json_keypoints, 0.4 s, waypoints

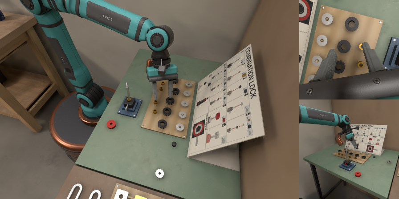R 490 -314 119, 5 -41 -91, -99 -13 1, 50. Camera 406 -769 655, 4 63 -78, 100 -6 0
{"arm": {"points": [483.9, -264.7, 228.3, 524.4, -309.9, 119.1, 455.2, -319.0, 119.5]}}

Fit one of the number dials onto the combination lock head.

{"arm": {"points": [498.6, -272.4, 140.7, 546.7, -310.3, 31.8, 480.1, -331.2, 32.0]}}
